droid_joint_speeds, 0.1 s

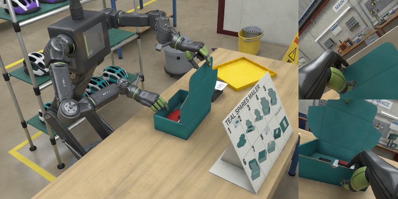R joints 45 41 -75 117 -14 -73 103, 527 -111 912, 54 23 -81, 83 -28 47, 20, tips 15 22 125, 15 71 125, 6 43 74, -10 40 66, -22 39 60. L joints 93 5 -85 68 26 -60 72, 704 -61 1148, 57 -7 -82, -81 10 -57, 24, tips 15 -19 124, 15 -73 125, 6 -43 74, -10 -41 66, -22 -39 59. Torso joints 441. Base. Camera 1047 -1193 1768, -40 73 -55, 90 44 -7

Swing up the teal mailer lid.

[0.00, 0.00, 0.00, 0.00, 0.00, 0.00, 0.00, 0.86, 0.000, 0.013, 0.000, 0.000, -0.014, 0.000, 0.000, 0.000, 0.000, 0.000, 0.000, 0.000, 0.000, 0.000, 0.000, 0.00, 0.00, 0.00, 0.00, 0.00, 0.00, 0.00, 0.81, 0.000, -0.010, 0.000, 0.001, 0.013, 0.000, 0.000, 0.000, 0.000, 0.000, 0.000, 0.000, 0.000, 0.000, 0.000, 0.000, 0.000, 0.000, 0.00]
